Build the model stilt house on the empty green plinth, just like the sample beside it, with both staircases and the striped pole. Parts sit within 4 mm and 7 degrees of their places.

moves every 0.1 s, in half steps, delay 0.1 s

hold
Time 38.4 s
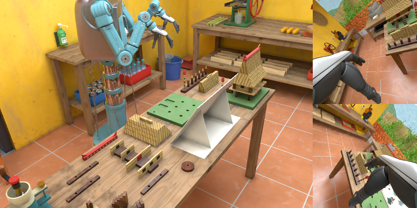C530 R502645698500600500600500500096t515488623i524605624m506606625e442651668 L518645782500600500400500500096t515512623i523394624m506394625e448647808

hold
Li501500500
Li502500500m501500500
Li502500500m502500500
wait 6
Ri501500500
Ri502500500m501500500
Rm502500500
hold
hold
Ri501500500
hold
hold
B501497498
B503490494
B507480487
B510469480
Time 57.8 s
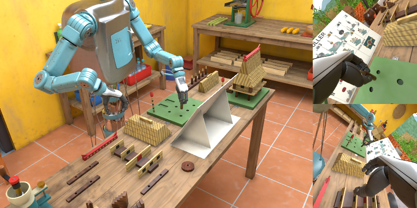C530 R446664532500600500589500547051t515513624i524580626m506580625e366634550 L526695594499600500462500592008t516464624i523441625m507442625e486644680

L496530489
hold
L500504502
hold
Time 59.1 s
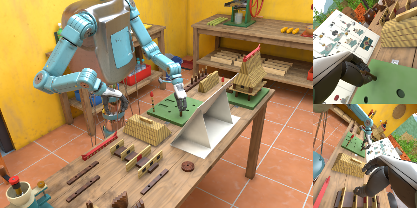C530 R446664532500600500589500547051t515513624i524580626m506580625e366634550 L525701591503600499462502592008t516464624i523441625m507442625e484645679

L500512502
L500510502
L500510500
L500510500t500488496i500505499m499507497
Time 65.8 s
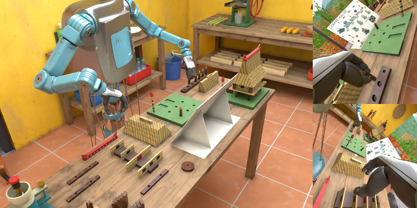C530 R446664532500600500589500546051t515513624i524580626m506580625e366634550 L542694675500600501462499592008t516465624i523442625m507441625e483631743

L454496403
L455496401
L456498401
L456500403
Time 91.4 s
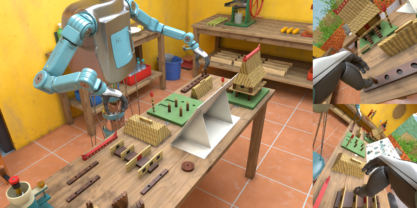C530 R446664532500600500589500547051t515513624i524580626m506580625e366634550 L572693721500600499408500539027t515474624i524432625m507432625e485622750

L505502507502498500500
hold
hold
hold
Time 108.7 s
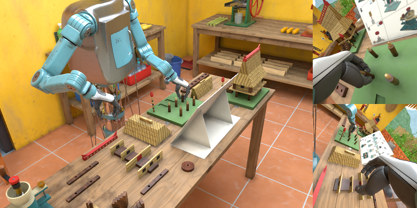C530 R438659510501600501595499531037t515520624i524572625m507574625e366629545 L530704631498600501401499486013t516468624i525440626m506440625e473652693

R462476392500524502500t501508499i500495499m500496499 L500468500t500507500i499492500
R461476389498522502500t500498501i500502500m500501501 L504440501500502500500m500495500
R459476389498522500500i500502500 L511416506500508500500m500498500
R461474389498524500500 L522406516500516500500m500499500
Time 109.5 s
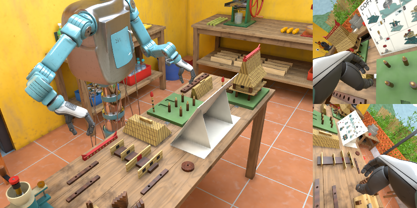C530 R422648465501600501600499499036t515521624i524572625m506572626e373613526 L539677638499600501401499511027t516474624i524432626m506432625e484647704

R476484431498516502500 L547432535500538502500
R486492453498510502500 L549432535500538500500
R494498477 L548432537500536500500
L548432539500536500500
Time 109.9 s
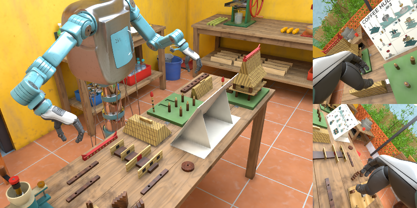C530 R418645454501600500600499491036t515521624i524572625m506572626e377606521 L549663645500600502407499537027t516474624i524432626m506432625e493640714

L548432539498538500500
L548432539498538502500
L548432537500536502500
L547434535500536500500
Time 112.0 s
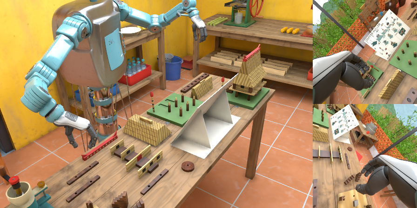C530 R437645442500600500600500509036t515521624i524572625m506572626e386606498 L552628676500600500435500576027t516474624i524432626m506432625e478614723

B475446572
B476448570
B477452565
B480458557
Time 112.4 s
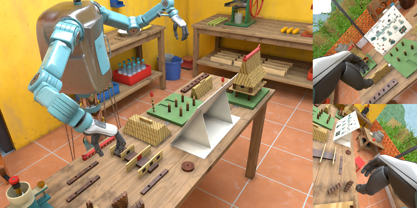C530 R462646432500600500595500530036t515521624i524572625m506572626e401606476 L524628685500600500420500560027t516474624i524432626m506432625e442614715

B483466546
B488475533
B493486519
hold
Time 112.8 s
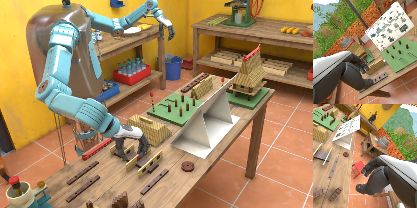C530 R478646429500600500591500542036t515521624i524572625m506572626e410606466 L507628688500600500413500549027t516474624i524432626m506432625e425614709

hold
hold
hold
hold
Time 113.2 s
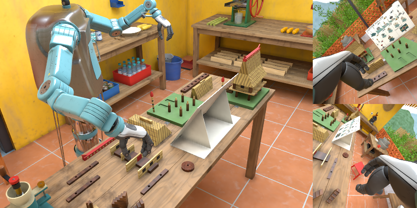C530 R479645430500600500591500542036t515521624i524572625m506572626e410606467 L507629689500600500413500549027t516474624i524432626m506432625e426614709

hold
hold
hold
R500506500 L500504500
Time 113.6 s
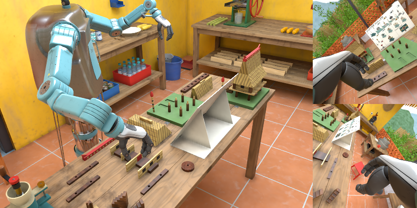C530 R479645430500600500591500542036t515521624i524572625m506572626e410606466 L507628688500600500413500549027t516474624i524432626m506432625e426614709

R500516500e508522503 L500516500e500514502
R500528500e511540506 L500530500e501528504
R502538500e511552506 L502542500e503540505
R502546500e509554506 L502548500e501546504
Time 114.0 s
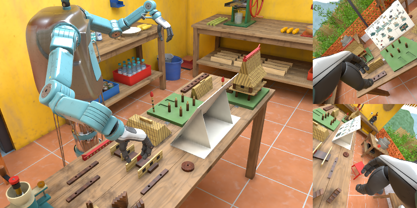C530 R479650430500600500591500542036t515521624i524572625m506572626e411613468 L507633688500600500413500549027t516474624i524432626m506432625e425619709

R500554500e509556506 L500554500e499548506
R500550500e509552506 L500550500e501546506
R500544500500500502500e508548503 L500544500500500502500e503544505
R500542500e508548503 L500542500e503544505
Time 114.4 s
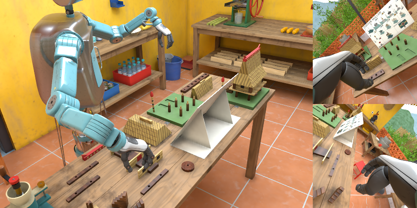C530 R479660430500600500591500542036t515521624i524572625m506572626e413624469 L507644688500600500413500549027t516474624i524432626m506432625e426629710

R500542500e508548503 L500544500e501546506
R500540500e506548503 L500542500e503544507
R500542500e506548503 L500542500e503546507
R502544500e508550503 L500542500e503546507
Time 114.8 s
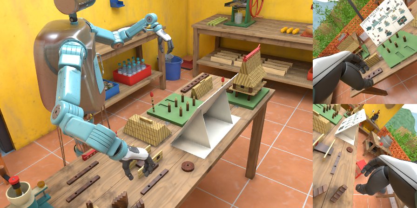C530 R479669430500600500591500542036t515521624i524572625m506572626e415635469 L507652688499600500413499549027t516474624i524432626m506432625e426639712

R502544500e508550503 L500544500e503546507
R500544500e508550503 L500546500e501546508
R498542500e506548503 L500542500e503544509
R500542500e506548503 L500542500e503544509
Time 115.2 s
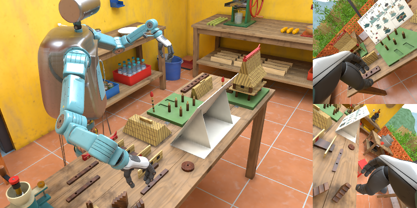C530 R479678430500600500591500542036t515521624i524572625m506572626e416645470 L507662688499600500413499549027t516474624i524432626m506432625e427649713

R500542500e508550503 L500540500e503544509
R500546500e509552506 L500542502e501546508
R500542500e509550506 L500538502e502542511
R500530500e508546503 L498530500e504538511
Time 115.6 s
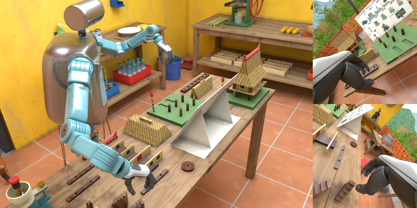C530 R479688430500600500591501542036t515521624i524572625m506572626e418655471 L507671688499600500413499549027t516474624i524432626m506432625e427658715

R500518500500500498500e506534501 L498518498500500498500e504526511
Re504516501
L500500500
R498500500
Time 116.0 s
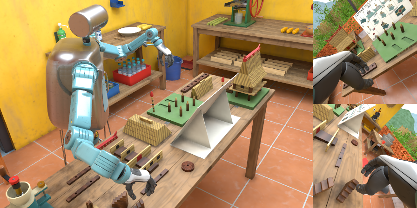C530 R479690430501600500591499542036t515521624i524572625m506572626e419660471 L507673688500600501413500549027t516474624i524432626m506432625e427661717

hold
hold
R498506500
R496520499
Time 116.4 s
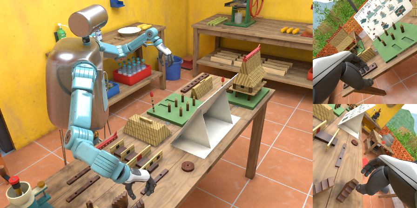C530 R479691429501600500591500542036t515521624i524572625m506572626e419660471 L507673688500600500413500549027t516474624i524432626m506432625e427661717

R492538497500500502500
R494548497
R496548499t500503500i500498500m500497500
R500538500t500505500i500496500m500494500
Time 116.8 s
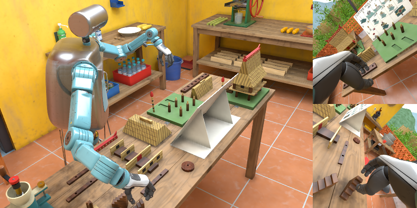C530 R478698429500600500591500542036t515521624i524572625m506572626e418662473 L507674688500600500413500549027t516474624i524432626m506432625e427661717

R500528500t500505500i500496500
R500516500t500504500i500496500m500494500
Rt500504500i500496500m500494500
Rt500504500i500496500m500494500
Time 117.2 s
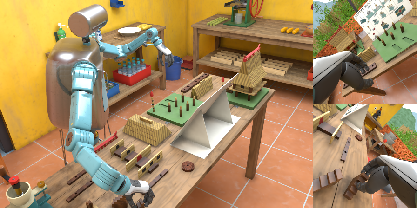C530 R478703429500600500591500542025t515526624i524567625m506566626e418663473 L507674688500600500413500549027t516474624i524432626m506432625e427661717

Rt500505500i500496500m500500499
Rt500505500i500495500
Rt500504499i500499499m500495498
Rt501510497i499496499m499490498
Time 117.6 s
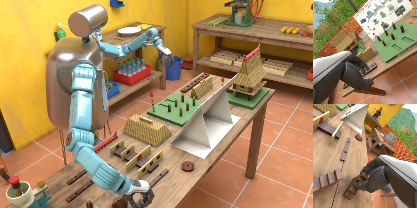C530 R478703429500600499591500542021t515529625i524565626m507565625e418663473 L507674688500600500413500549027t516474624i524432626m506432625e427661717

Rt502517494i499492497m499488496
Rt502518494i499491497
R500486500t501519494m500489496
R502458502502502500500
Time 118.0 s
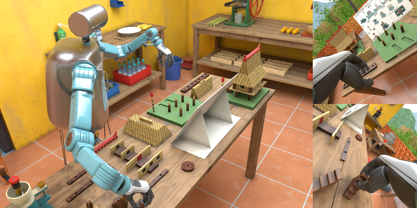C530 R478702429499600500591501542019t515529624i524563625m506563626e418663473 L507674688500600500413500549027t516474624i524432626m506432625e427661717

R506426511500504500500
R511408530500506500500
R517410552500508500500
R526426574500512500500
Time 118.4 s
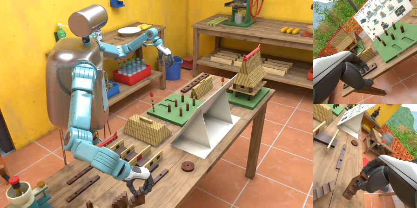C530 R480685435500600499592501538019t515529624i524563625m507563626e417662473 L507674688500600500413500549027t516474624i524432626m506432625e427661717

R533448591502516500500e482518511
R537466602502516500500e480518511
R539478604502516500500
R540484605502518498500
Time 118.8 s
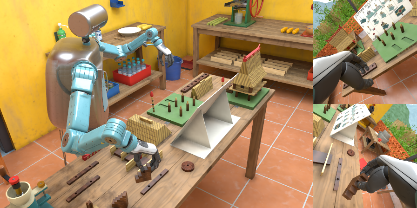C530 R487677455499600499596501527019t515529624i524563625m507563626e414667475 L507674688500600500413500549027t516474624i524432626m506432625e427661717

R542484605502518498500
R542484607502518498500
R540484609502518498500
R538484608502518498500
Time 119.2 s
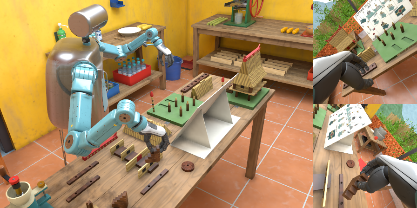C530 R496673477499600499599501514019t515529624i524563625m507563626e417669477 L507674688500600501413500549027t516474624i524432626m506432625e427661717

R538484608502518500500
R536482610502518500500
R533482613500518498500
R531482615500518498500
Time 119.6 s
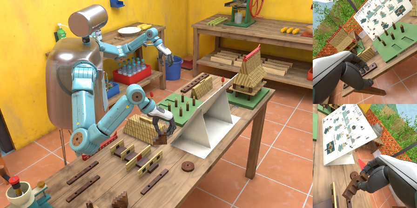C530 R503670500499600499600501501019t515529624i524563625m507563626e426663474 L507674688500600501413500549027t516474624i524432626m506432625e427661717

R525482612502518498500e575442489
R521484601502518500500e584454505
R518486596502516500500e596484531
R515482602502516498500e606498553
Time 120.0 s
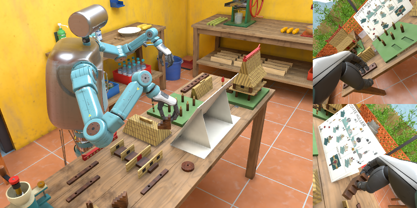C530 R508667522499600499599501488019t515529624i524563625m507563626e444654475 L507674688500600501413500549027t516474624i524432626m506432625e427661717

R511482610502518498500e612494566
R508482607502516500500e604474567
R502482604502514500500e592438555
R500482602502514500500e583406549
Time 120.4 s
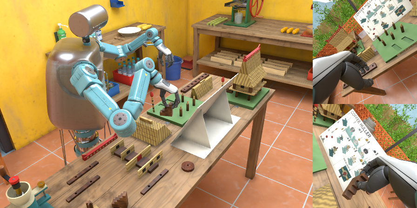C530 R509663544500600500597500477019t515529624i524563625m507563626e466649488 L507674688500600501413500549027t516474624i524432626m506432625e428661717

R498484601502516500500e577392558
R495482607502518500500e574390578
R493478610500518500500e567396595
R490478612500518500500e555408613
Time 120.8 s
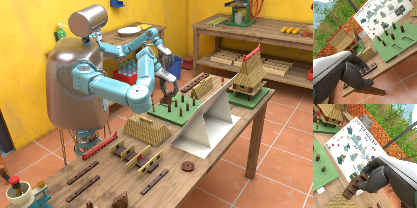C530 R509659567500600500594500465019t515529624i524563625m507563626e481627504 L507674688500600501413500549027t516474624i524432626m506432625e427661717

R490482614500518500500e542424621
R490492616502518500500e528436627
R488502616502518500500e514438628
R488518612500518500500e501440624
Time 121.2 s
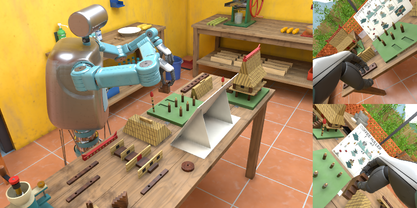C530 R507658591499600500588501452019t515529624i524563625m507563626e488612530 L507674688500600501413500549027t516474624i524432626m506432625e427661717

R489532608500516498500e491454622
R491552596502514498500e485470611
R494572582502512500500e486506601
R495588562502510500500e497556577
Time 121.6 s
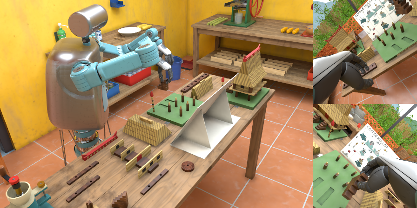C530 R505668611500600500582500443019t515529624i524563625m507563626e486606554 L507674688500600500413500549027t516474624i524432626m506432625e428661717

R492600545502506500500e505598552
R495604530502504498500e505616529
R497600518e499618516
R499582508e495598507
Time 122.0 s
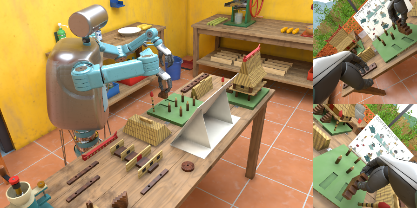C530 R504689618500600500580500440019t515529624i524563625m507563626e486628562 L507674688500600500413500549027t516474624i524432626m506432625e427661717

R498558502500500500500e494564501
R500534500
hold
hold
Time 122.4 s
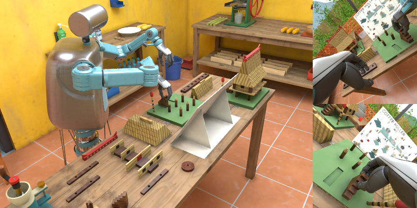C530 R504697619500600500580500440019t515529624i524563625m507563626e485636563 L507674688500600500413500549027t516474624i524432626m506432625e427661717

hold
hold
R500500498500500502500
R500500498497498504500
R502502498495498503500
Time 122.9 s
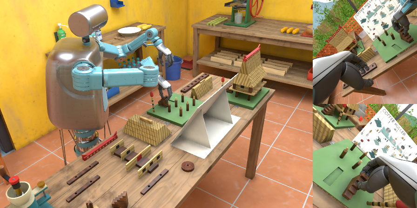C530 R504697618499600499580501440019t515529624i524563625m507563626e485636562 L507674688500600500413500549027t516474624i524432626m506432625e427661717

R502502498495498503500
R500504498
R500506500
R502508500
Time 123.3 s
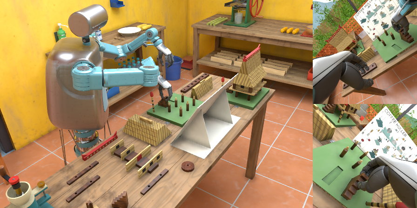C530 R504698618497600497581501441019t515529624i524563625m507563626e485637563 L507674688500600500413500549027t516474624i524432626m506432625e427661717

R502508500
R500508500
R500508500
R500508500e498516500
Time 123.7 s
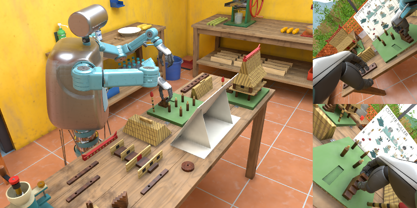C530 R504700618497600497581500441019t515529624i524563625m507563626e485638563 L507674688500600500413500549027t516474624i524432626m506432625e427661717

R500508500e496522497
R500506500e496518497
R500506500
hold
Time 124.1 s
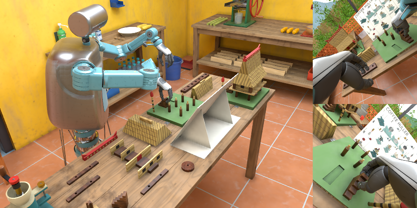C530 R504700618498600498581500441018t515529624i524563625m507563626e484641563 L507674688500600500413500549027t516474624i524432626m506432625e427661717

hold
Rt501513497i499495499m499493498
R500504498t500503500i500499500m500498500
Rt500499500i500501500m500501500
Rt500499500i500501500m500501500
Rt500498500i500502500m500502500
R500500500t500498500i500503500m500503500
R500476498t500493500i500507500m500509499
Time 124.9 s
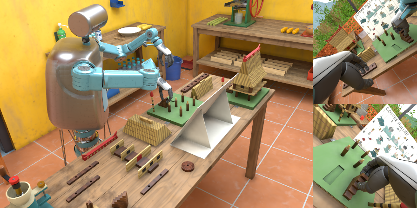C530 R504700618497600498581501441024t515527625i524566625m507565626e484641563 L507674688500600500413500549027t516474624i524432626m506432625e427661717

R501446496t500492499
R500418488500496500500t500496499m500505499e513452482
R501406474500490500500t500499500e520420467
R501414445500482500500e522414435
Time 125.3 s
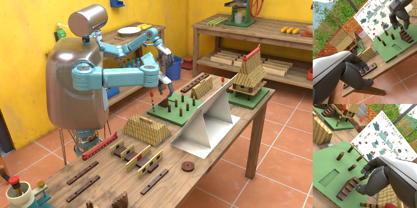C530 R504685615498600498582501443037t515520624i524572625m507573625e487631558 L507674688500600500413500549027t516474624i524432626m506432625e427661717

R500436419500476502500e519434404
R499462400500470502500t500501500
R501486392500466502500
R501500389500464500500
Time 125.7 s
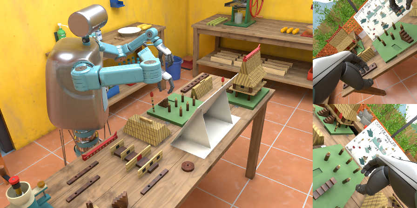C530 R505676596498600498592501462036t515521624i524572625m507573625e490621535 L507674688500600500413500549027t516474624i524432626m506432625e427661717

R498508384500464500500e473494351
R496512384500466500500e457496350
R499512388500466502500e442500358
R499512390500466502500e423506359
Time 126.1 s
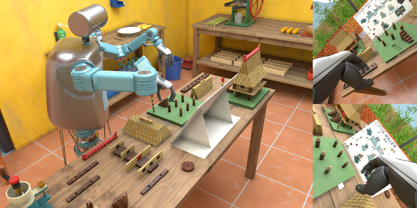C530 R504678572499600498599501487036t515521624i524572625m507573625e481621504 L507674688500600500413500549027t516474624i524432626m506432625e427661717

R497510390500464500500e403510361
R491510387500464500500e383514370
R490512384500464500500e364514383
R486512386500466500500
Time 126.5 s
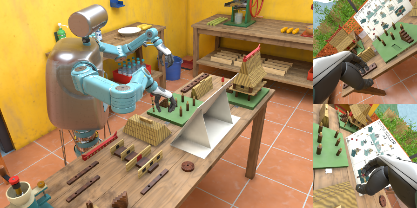C530 R503680549500600498599501513036t515521624i524572625m507573625e457623477 L507674688500600500413500549027t516474624i524432626m506432625e427661717

R481510389500464500500
R479510391500464500500
R479510389500464500500
R475510390500464500500
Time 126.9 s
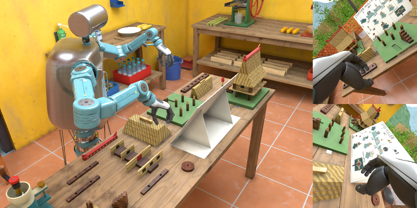C530 R498682526500600498593500538036t515521624i524572625m507573625e427627464 L507674688500600500413500549027t516474624i524432626m506432625e427661717

R470510391500464500500
R466512391500464502500e405512498
R463510390500462502500e424514505
R458512393500462500500e438514507
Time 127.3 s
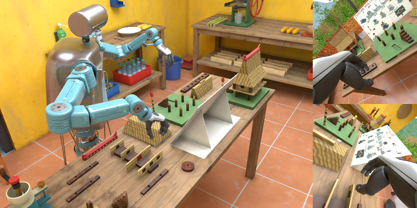C530 R491684503500600499580500560036t515521624i524572625m507573625e406629464 L507674688500600500413500549027t516474624i524432626m506432625e427661717

R457512397500462500500e458510507
R455510401500462500500e473510505
R453510400500462502500e485510503
R450510402498464502500e491510503
